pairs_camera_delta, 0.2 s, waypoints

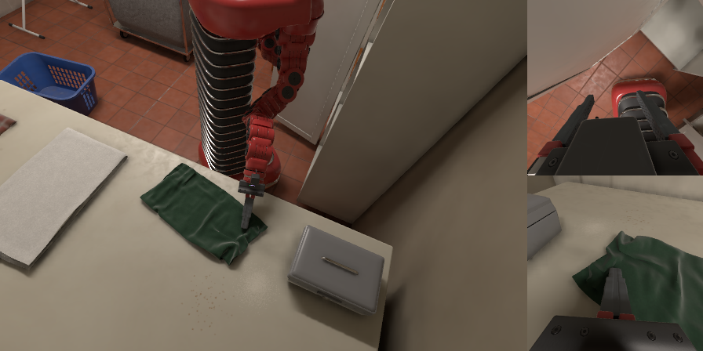R -60 156 884, -19 98 2, -98 -19 1, 0. L 207 -650 1679, -12 52 84, 38 81 -45, 80. Camera 1750, 12 -52 -84

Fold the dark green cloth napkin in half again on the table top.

R: position x=+13 y=+3 z=+0 rotation rx=+0.0 ry=+0.0 rz=+0.0 grip=+40 | L: position x=+0 y=+0 z=+0
